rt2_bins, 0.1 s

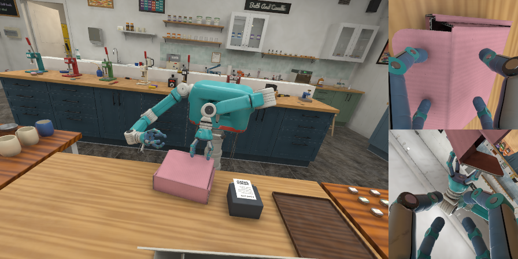R 523 -233 957, 20 95 25, -98 19 4, 40, tips 0 -27 123, 26 0 123, 0 26 123, -26 0 123. L 563 -10 940, 38 3 -93, 60 75 27, 93, tips 0 50 123, 50 0 123, 0 -56 122, -50 0 123. Base. Camera 1260 99 1387, -89 -20 -41, -26 96 9

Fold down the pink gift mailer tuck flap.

0 128 128 128 128 128 128 174 128 128 128 128 128 128 128 128 128 128 128 128 128 128 128 128 128 128 65 128 128 128 128 128 128 128 130 129 128 128 128 128 128 128
